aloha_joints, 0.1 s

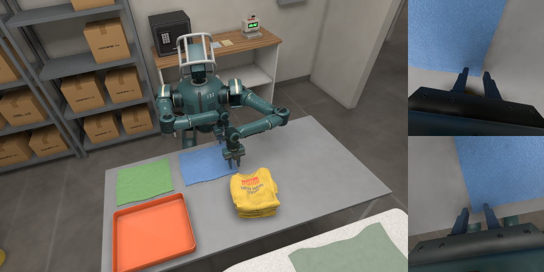R joints 99 -9 -94 105 -83 83 -82, 252 121 833, 0 0 -100, 26 -97 0, 34. L joints 88 43 -85 110 -97 93 -98, 447 166 834, 11 4 -99, -26 97 1, 34. Torso joints 256. Base. Camera 1266 86 1818, -74 -6 -68, 0 100 -9
[1.531, 0.752, -1.489, 1.925, -1.694, 1.623, -1.714, 0.31, 1.724, -0.156, -1.638, 1.827, -1.447, 1.446, -1.432, 0.31, 0.256, 0.000, 0.000, 0.000]

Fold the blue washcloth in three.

[1.511, 0.752, -1.498, 1.922, -1.708, 1.604, -1.708, 0.31, 1.710, -0.156, -1.658, 1.833, -1.465, 1.431, -1.427, 0.31, 0.256, 0.000, 0.000, 0.000]
